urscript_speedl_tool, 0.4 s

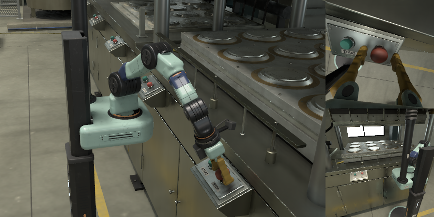R 188 620 972, 40 91 13, 30 0 -95, 62. Camera 1537, 1 40 92, 100 -3 0

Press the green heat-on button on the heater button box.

speedl(in_tool([0.002, -0.003, -0.021, 0.01, -0.03, 0.00]), a=5)
rq_move(97)
